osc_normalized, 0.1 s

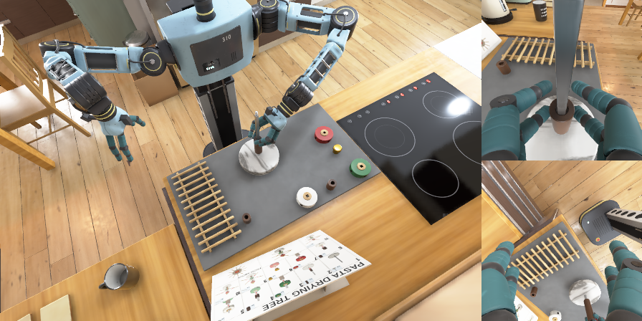R 315 -407 312, -1 1 -100, -84 55 1, 112, tips 19 -66 131, 19 66 131, -19 66 131, -19 -66 131. L 427 -14 166, 8 -85 -53, -99 -10 1, 22, tips 19 19 131, 19 -19 131, -19 -20 131, -19 21 131. Base. Camera 886 -229 939, -46 14 -88, 44 89 -9

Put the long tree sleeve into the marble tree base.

[0.000, 0.000, 0.000, 0.000, 0.000, 0.000, -1.00, 0.000, 0.000, 0.000, 0.000, 0.000, 0.000, 0.000, 0.000, 0.000, 0.000, 0.000, 0.000, 0.000, -0.003, -0.038, 0.000, 0.000, 0.000, 0.55, 0.000, 0.027, 0.000, 0.000, -0.027, 0.000, 0.000, -0.025, 0.005, 0.000, 0.025, 0.006, 0.000, 0.000, 0.000]
